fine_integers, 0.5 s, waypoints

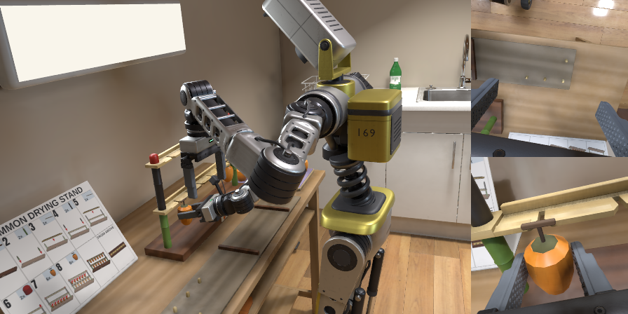R 495 175 905, 95 19 -24, 20 -98 0, 48. L 220 400 1132, 0 0 -100, 0 100 0, 110. Base. Camera -331 1128 1489, 51 -80 -31, -85 -51 -9
49478,17484,90476,-23701,-2363,-18517,4841,21997,40045,113153,4,-31416,1,11000,0,0,0

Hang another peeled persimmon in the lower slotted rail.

52752,17820,90220,-23703,-2373,-18495,4563,22000,40042,113147,1,-31415,4,11000,2,-1,0
